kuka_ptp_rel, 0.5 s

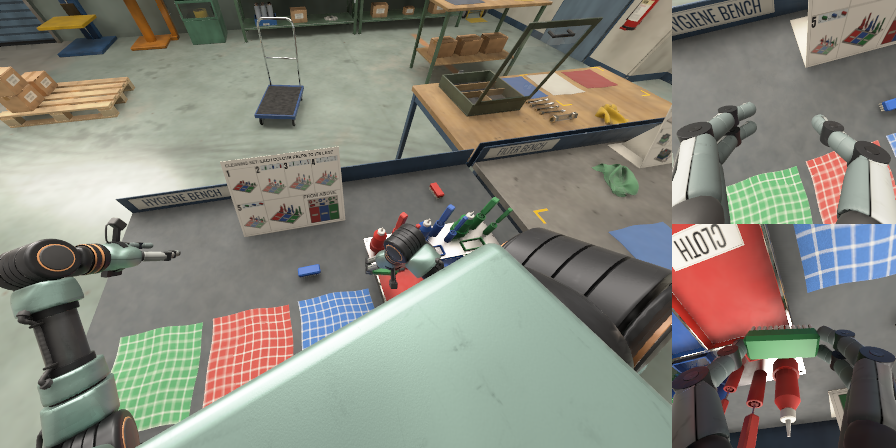R joints -29 22 131 14 -93 -47, 291 -306 104, 13 -7 -99, 49 87 0, 75, tips 0 -49 145, 12 44 147, -12 43 146. L joints 17 19 105 37 -93 65, 575 253 250, 43 -30 -85, -58 -82 0, 61, tips 0 40 145, 12 -38 146, -12 -39 146. Torso joints 879. Base. Head -28 56. Camera 114 -34 788, 49 -26 -83, -47 -88 0

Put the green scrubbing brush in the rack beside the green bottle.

R: PTP_REL {A1 -1.55, A2 1.98, A3 0.24, A4 1.17, A5 1.63, A6 1.40}
R: GRIP(60.5)
L: PTP_REL {A1 -0.06, A2 -0.08, A3 0.21, A4 -0.11, A5 -0.10, A6 0.06}
L: GRIP(61.7)
SET_base({forward -0.4, left -0.8, turn_left 0.03})
